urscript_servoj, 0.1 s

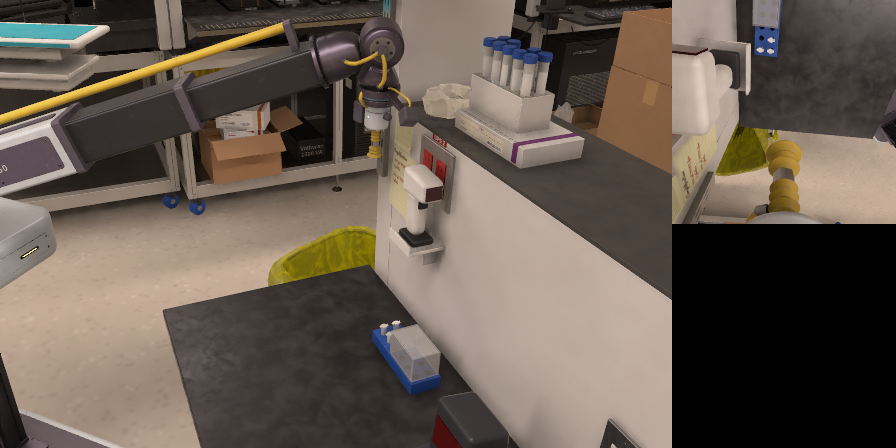R joints -21 108 193 193 3 -110 47, 812 296 425, -4 4 -100, -43 -90 -2, 40. Torso joints 605. Camera 1148 -678 873, -33 80 -49, 92 39 1
servoj([-0.3587, 1.8919, 0.193, 0.193, 0.0547, -1.9136, 0.8166])
rq_move(0)
set_torso([0.605])

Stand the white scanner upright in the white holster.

servoj([-0.3581, 1.8921, 0.193, 0.192, 0.0537, -1.9154, 0.8160])
